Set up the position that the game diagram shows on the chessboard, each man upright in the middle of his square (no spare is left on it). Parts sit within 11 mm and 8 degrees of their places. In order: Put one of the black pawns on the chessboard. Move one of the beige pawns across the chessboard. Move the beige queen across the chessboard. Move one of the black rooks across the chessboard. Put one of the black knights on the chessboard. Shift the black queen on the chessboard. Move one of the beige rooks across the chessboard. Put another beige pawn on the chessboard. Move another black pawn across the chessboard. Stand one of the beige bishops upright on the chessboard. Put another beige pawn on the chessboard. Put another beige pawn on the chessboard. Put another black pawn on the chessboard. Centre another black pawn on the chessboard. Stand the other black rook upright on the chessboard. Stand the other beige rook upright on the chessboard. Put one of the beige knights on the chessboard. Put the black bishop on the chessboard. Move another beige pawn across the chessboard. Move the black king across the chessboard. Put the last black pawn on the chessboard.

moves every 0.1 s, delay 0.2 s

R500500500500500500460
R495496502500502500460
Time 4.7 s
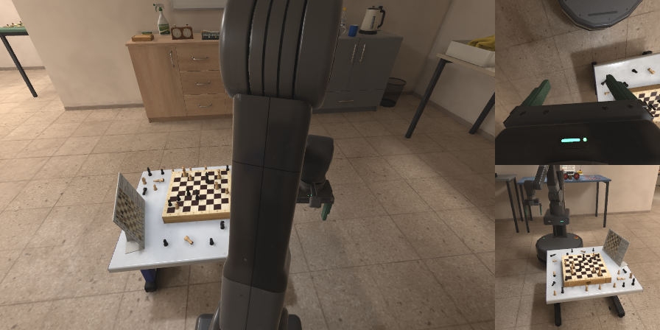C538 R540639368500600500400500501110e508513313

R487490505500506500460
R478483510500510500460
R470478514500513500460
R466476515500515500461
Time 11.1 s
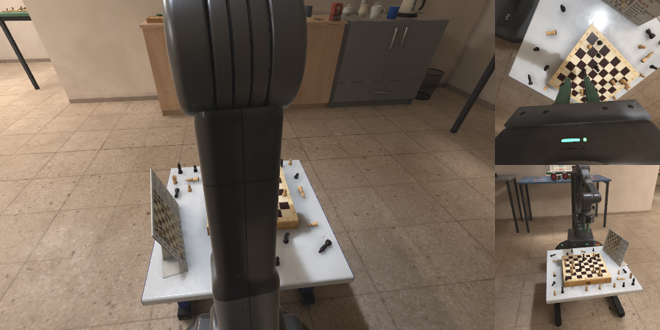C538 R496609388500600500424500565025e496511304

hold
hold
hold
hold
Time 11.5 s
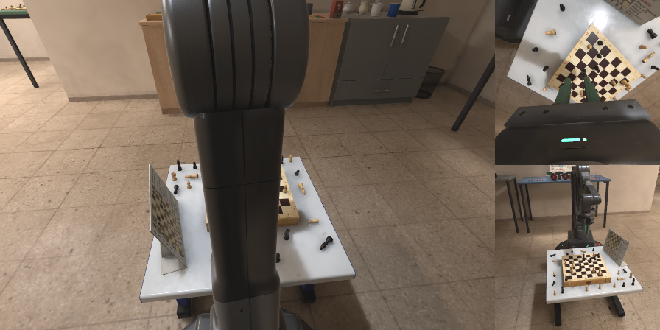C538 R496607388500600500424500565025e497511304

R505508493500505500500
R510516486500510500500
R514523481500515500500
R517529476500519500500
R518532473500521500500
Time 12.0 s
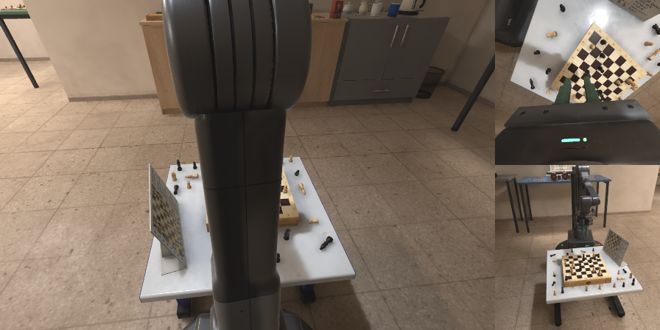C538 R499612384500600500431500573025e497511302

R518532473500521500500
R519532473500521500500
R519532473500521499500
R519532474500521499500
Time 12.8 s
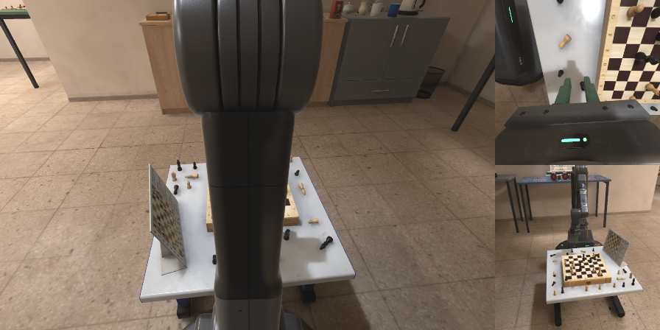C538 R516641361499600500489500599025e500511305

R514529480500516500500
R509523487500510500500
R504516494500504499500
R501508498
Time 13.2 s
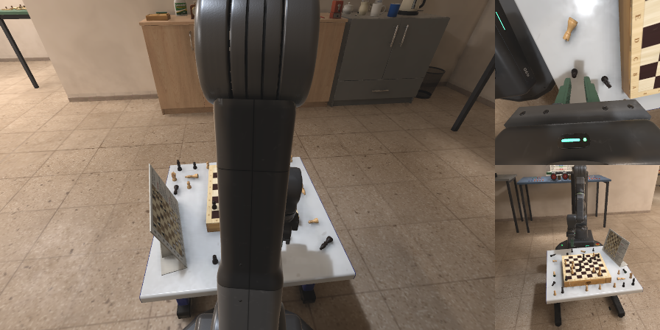C538 R522654351499600500515500599025e503514315

hold
hold
R499509500
R498518501
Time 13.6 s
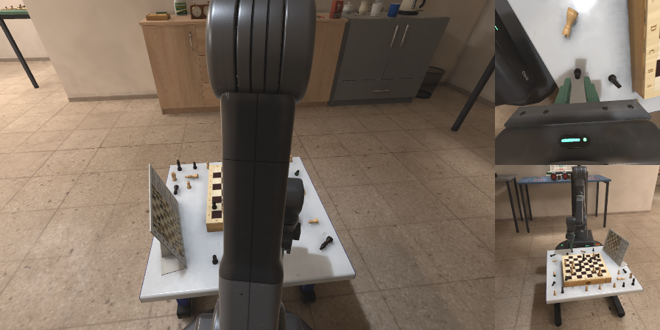C538 R523657351500600500517500599025e503514318

R498518500
R499512500
R500506500
R500502500
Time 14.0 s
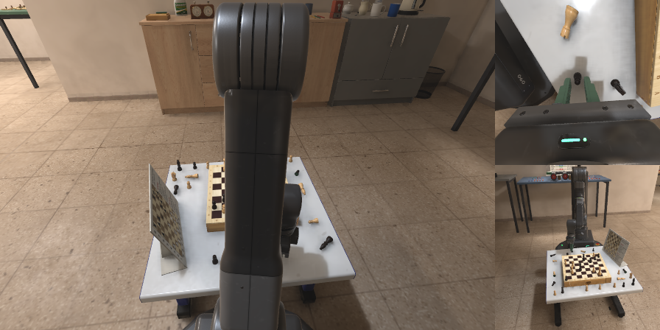C538 R522664351500600500517500599025e504518327

hold
R500500500500500501483
hold
hold
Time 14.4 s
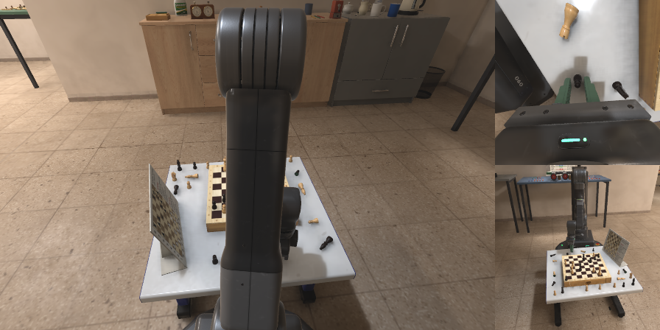C538 R522665351500600500516500599025e504518328

hold
hold
hold
R500488504501500499495
R500477511
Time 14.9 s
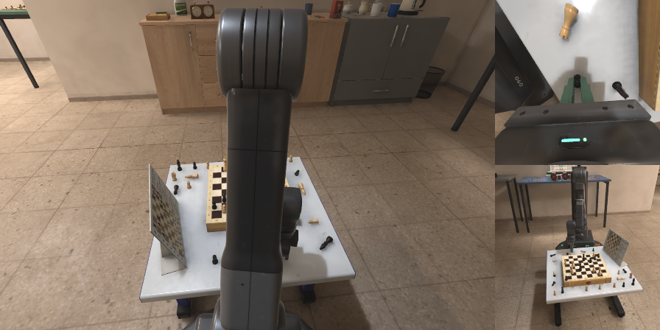C538 R522665351499600500517500599011e504518328

R501474526500500500500
R502477541
R502481549
R502484551
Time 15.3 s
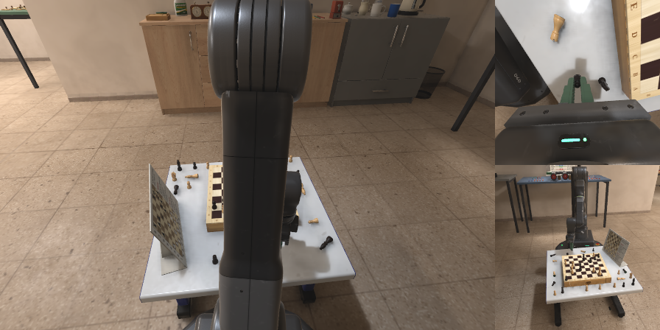C538 R523655362500600500517500599011e503515321

R503486552
R503487551
R502489549
R501492544
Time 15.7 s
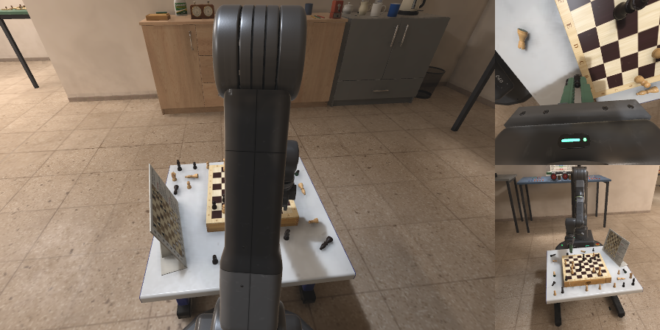C538 R524648385500600500517500599011e503519329

R501499530
R501505516
R500504506
R500501501
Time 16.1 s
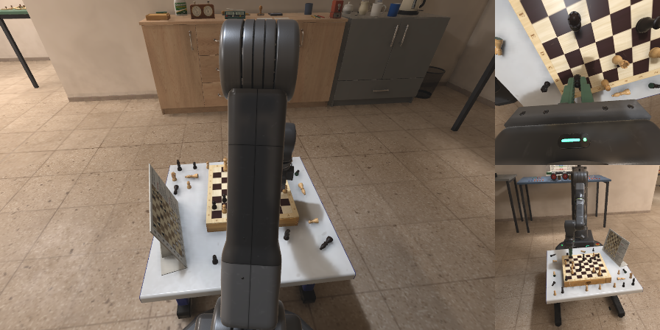C538 R524647399500600500517500599011e504523337

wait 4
R500499499
hold
R500499499
hold
hold
R499505499
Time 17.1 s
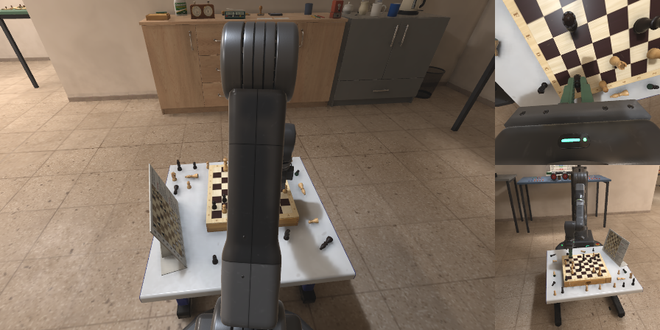C538 R525648399500600500517500599011e504523338

R499511498
R499512498
R499508499500501500514
R500504500
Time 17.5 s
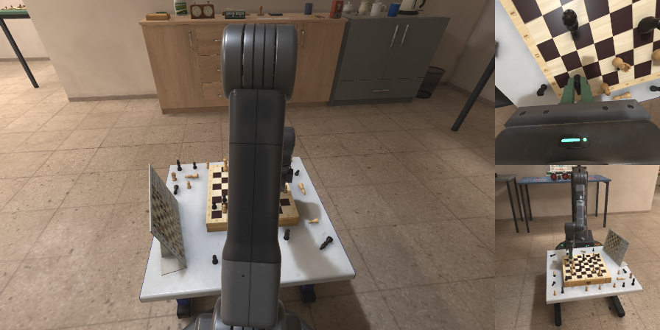C538 R524652398500600500517500599011e504524340

hold
R500499499
hold
hold
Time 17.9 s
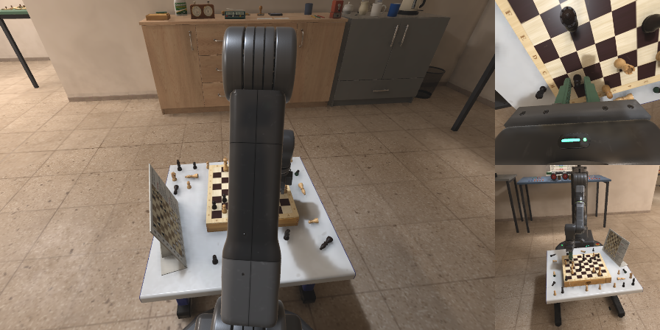C538 R524653398500600500517500598025e504525341

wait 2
R500488500
R502477502
R509472511
R516474521
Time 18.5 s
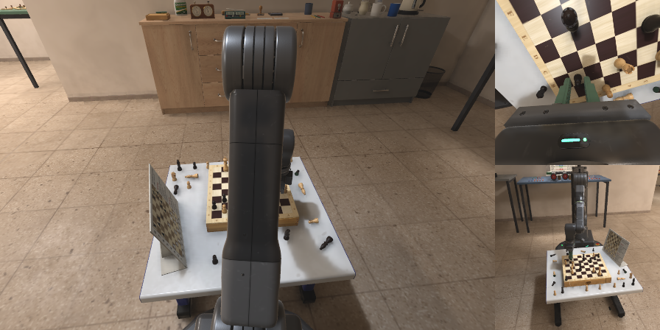C538 R524649399500600500517500598025e504523337

R521486527
R521499528
R514508519
R507510508
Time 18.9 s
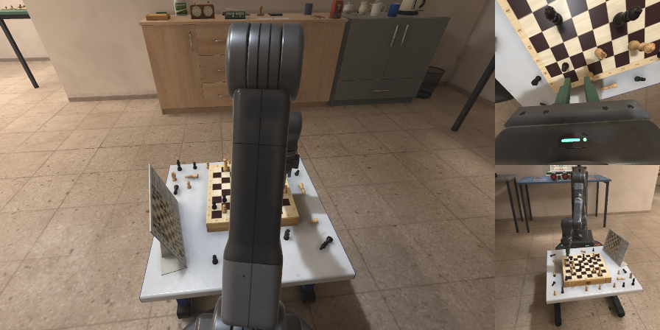C538 R532641408500600500517500598025e507525342

R502507502
hold
hold
hold
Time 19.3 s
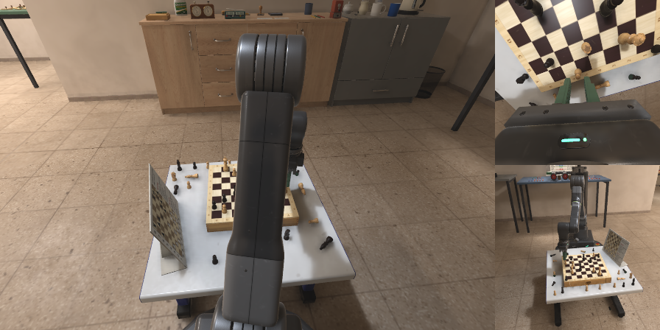C538 R534645412500600500517500598025e508528345

R499509500
R499518500
R499519500500499500500
R500513500
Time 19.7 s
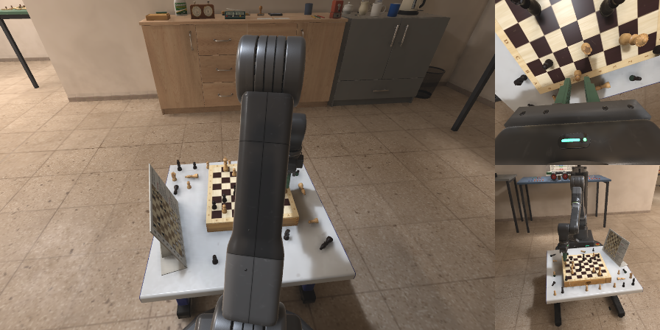C538 R534649412500600500517500598025e509529347

R500506499
R500501499
hold
R500499499500500500482
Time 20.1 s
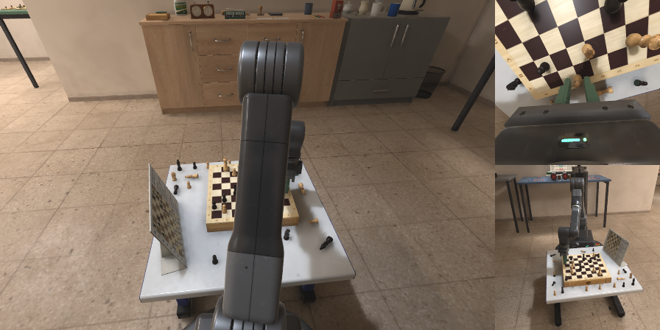C538 R534653412500600500517500599025e509531349

hold
hold
hold
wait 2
R500500500500500500496
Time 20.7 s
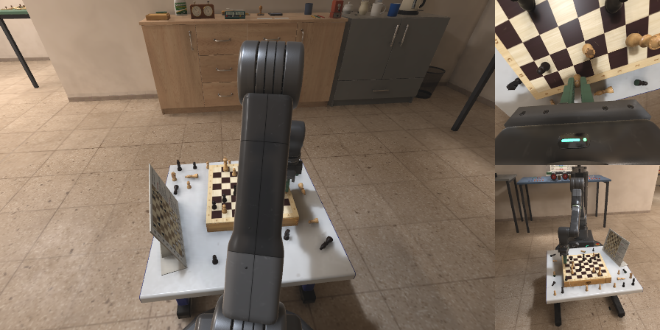C538 R534652412500600500516500599011e509531349

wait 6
R499491504
R497483511
R494482525
R491487537
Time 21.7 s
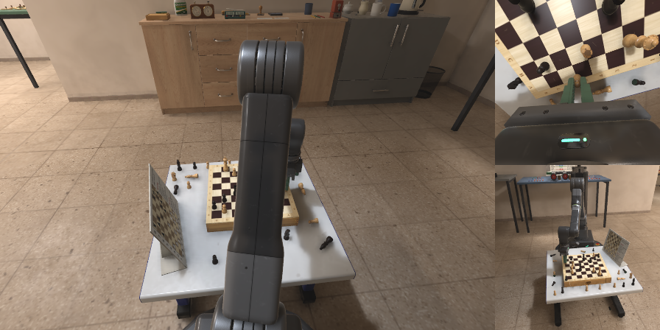C538 R534649414500600500517500599011e508530349

R491492540
R492496535
R495503523501500500500
R498508510
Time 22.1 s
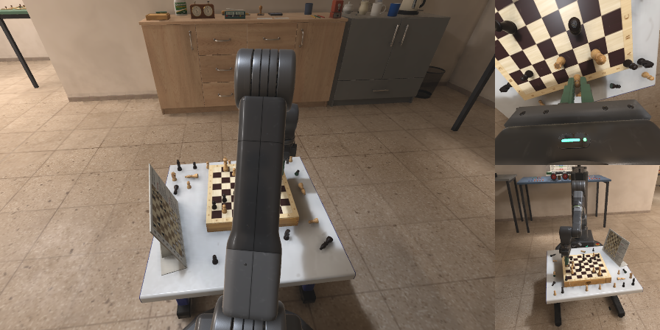C538 R530645431500600499517501599011e507536357

R499505503
hold
hold
hold
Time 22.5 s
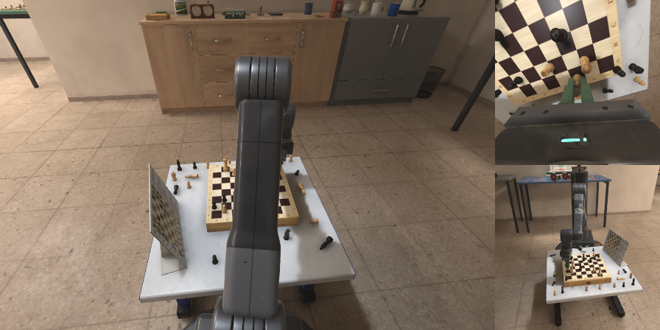C538 R529647433500600500517500599011e506538359

R500506499
R500512499
R500512499
R500508499500500500514
hold
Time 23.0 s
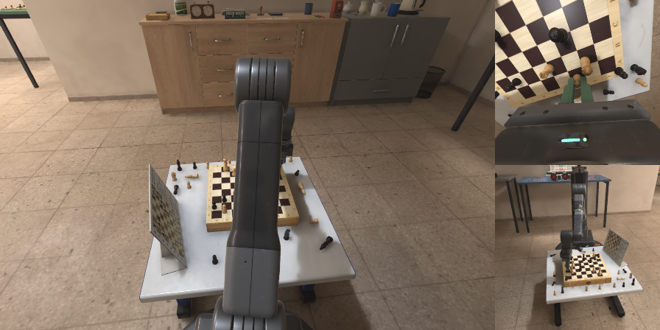C538 R529651433500600500517500599011e507540361

hold
hold
hold
hold
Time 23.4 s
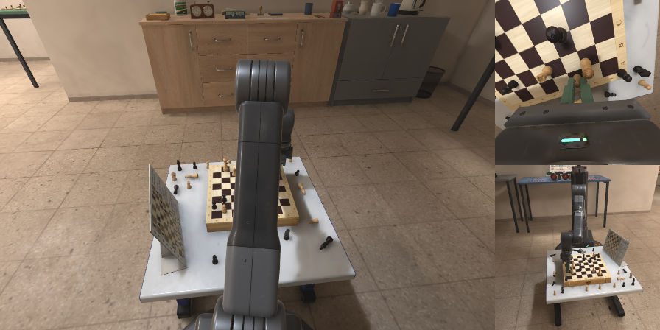C538 R529652433500600500517500599024e507540361

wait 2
R500490499
R499479500
R497468502
R494463505
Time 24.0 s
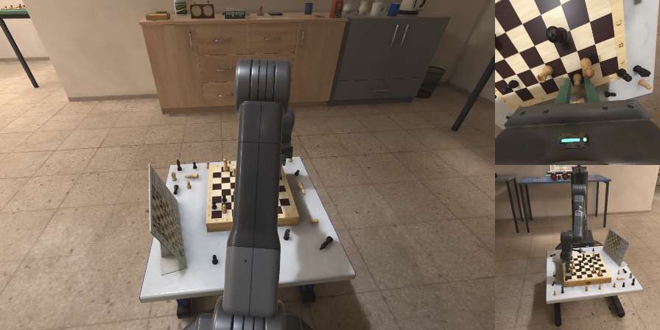C538 R529650433500600500517500599025e506538359

R487470511
R482483514
R486498510
R494506504
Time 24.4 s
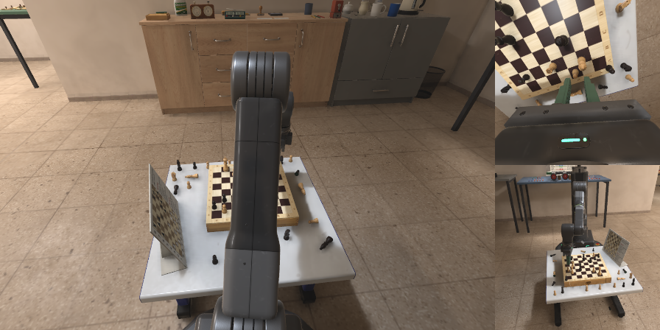C538 R525637437500600500517500599025e504536357

R498505501
R499501500
hold
hold
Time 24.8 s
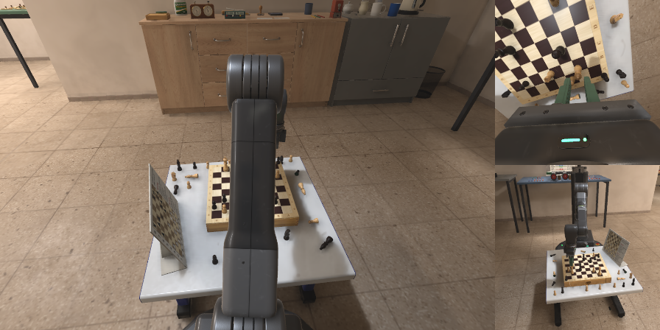C538 R523638439500600500517500599025e503538358

R500508500
R500517500
R500521500
R500519499
R500514499
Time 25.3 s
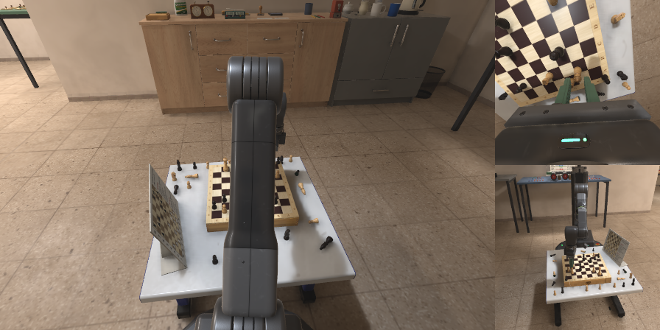C538 R523643439500600500517500599025e503540361

R500509500
R500504499
R500501499
hold
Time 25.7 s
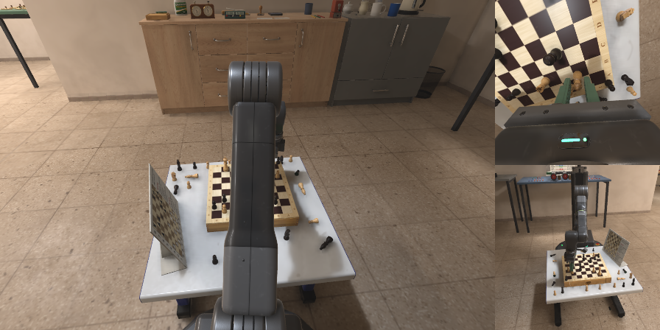C538 R523649439500600500517500599025e503542363

R500499500501500500484
hold
hold
hold
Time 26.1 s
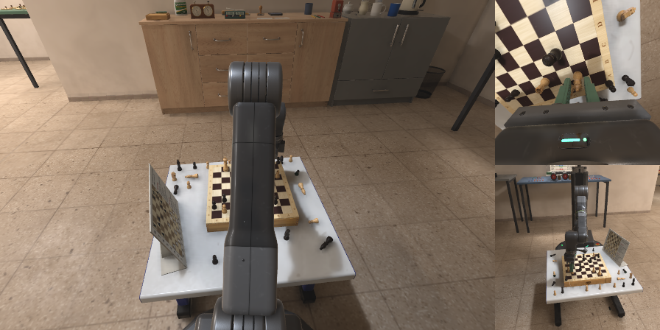C538 R523649439500600501517499599025e503541362

hold
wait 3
R500485499
R497471499
R483465500
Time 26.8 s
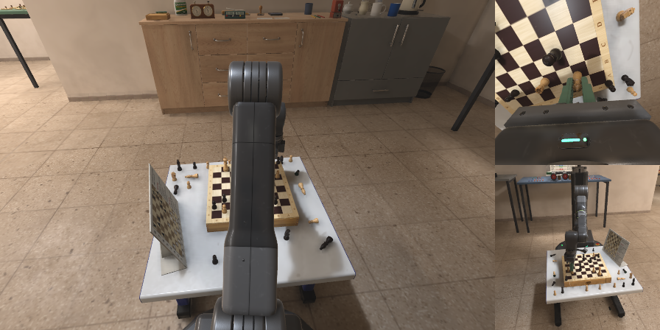C538 R523649439500600500517500599015e503540361

R468469501
R459486501
R458503501
R472514500
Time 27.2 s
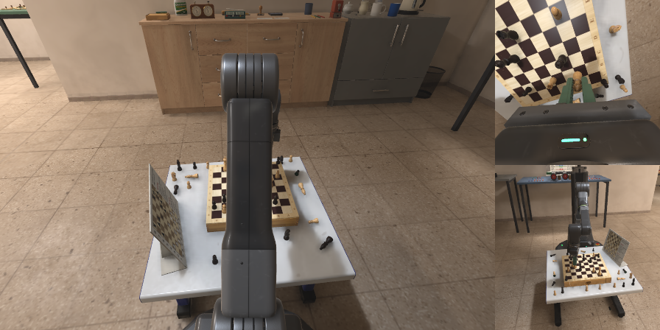C538 R513635439500600501517499599015e497536357

R489515500
R498510499
hold
hold
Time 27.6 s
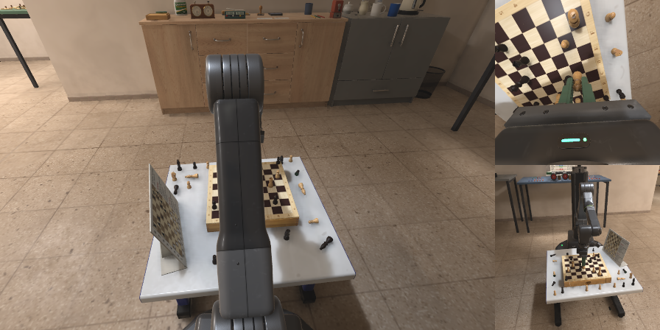C538 R503641439500600500517500599015e494538358

R500499500
hold
hold
R500509499
R500519499499500500500
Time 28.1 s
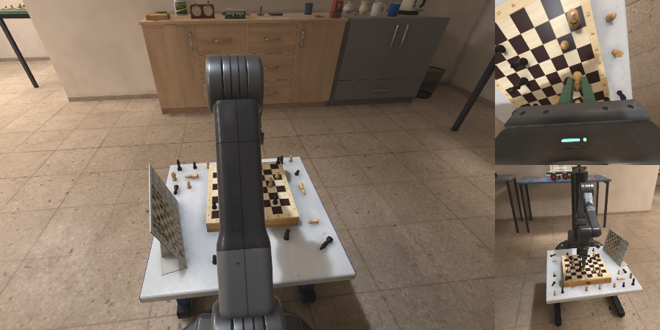C538 R503641439500600501517499599015e494538358

R500519500
R500513500500500500512
R501506499
hold
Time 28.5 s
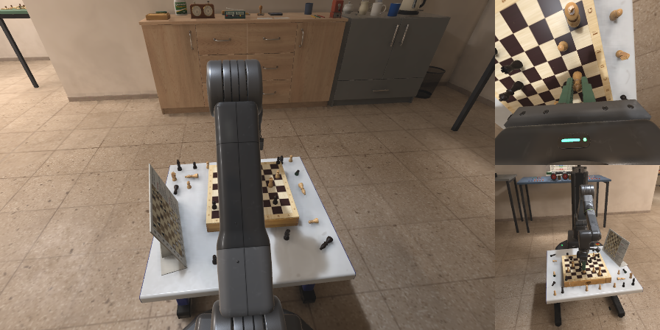C538 R503648440500600500517500599015e494541362

hold
hold
hold
hold
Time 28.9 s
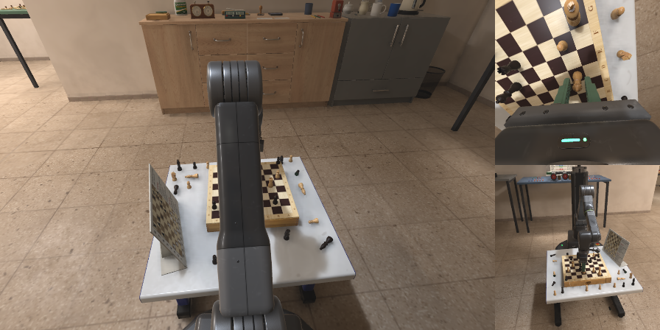C538 R503649439500600500517500599027e494541362

hold
R500487500
R499473499
R498460496
R496456490500498500500
R489467476500494500500
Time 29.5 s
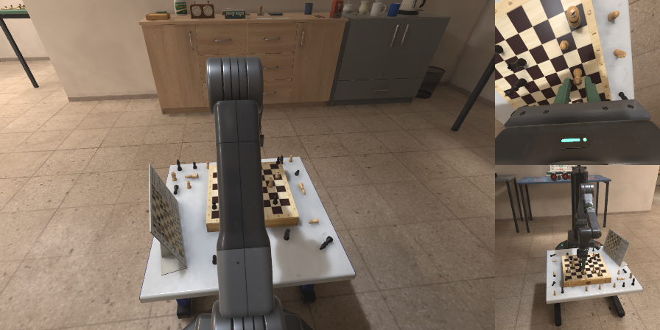C538 R503639439500600500517500599027e494537357

R482485463500491500500
R480503457500489500500
R480515457500489500500
R482520460500490500500
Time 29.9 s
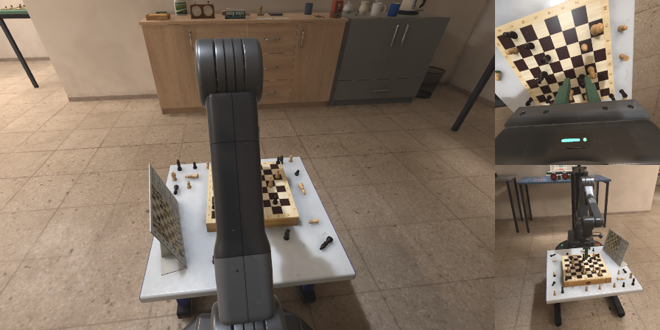C538 R496631425500600500504500600027e492527344

R484520465500492500500
R489518476499495500500
R495514488499497500500
R499508496
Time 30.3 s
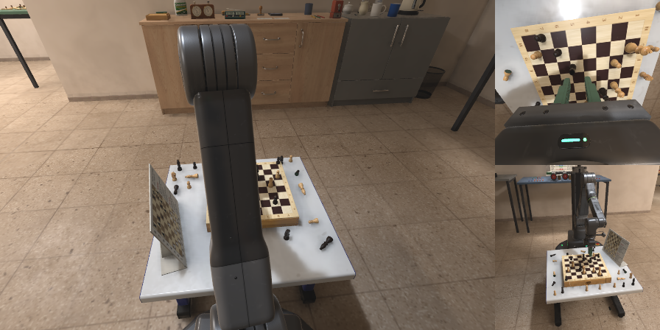C538 R489640411500600500492500600027e489524338

R500502499
hold
hold
R500509499
R500519499
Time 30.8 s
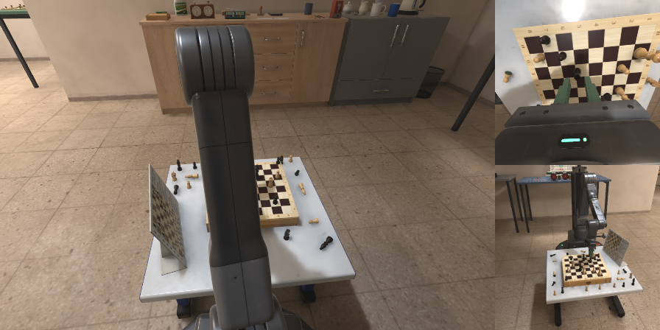C538 R489642410500600500491500600027e488524339

R500519499
R500512499501500501500
R500506499
hold
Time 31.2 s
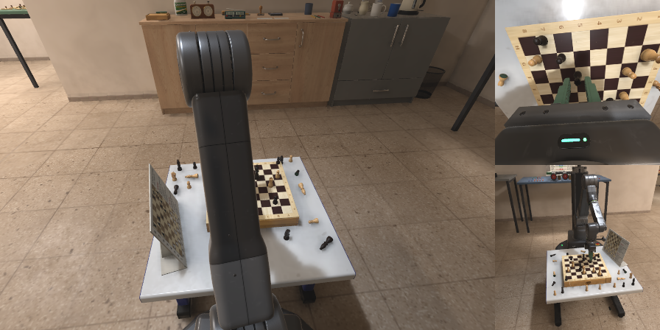C538 R489649409500600500491500600027e487527343

hold
R500499500500500500481
hold
hold
hold
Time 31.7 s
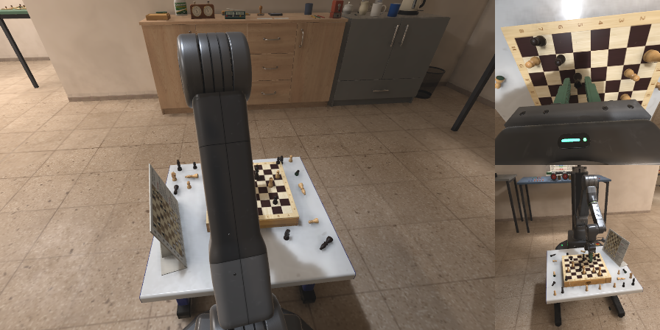C538 R489650409500600500491500600027e487527343

hold
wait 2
R500499499500500500490
hold
hold
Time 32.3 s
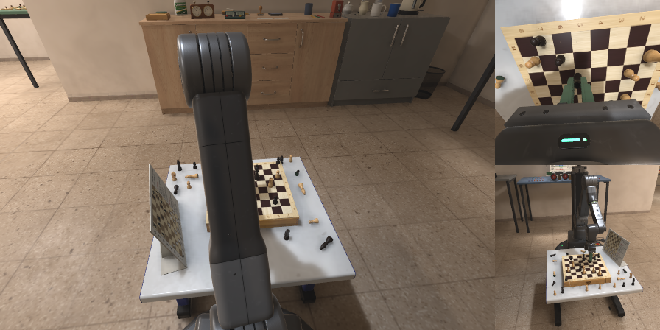C538 R489650409500600500491500600012e487527343

R500488500
R501475500
R507464497500499500500
R514460494500498500500
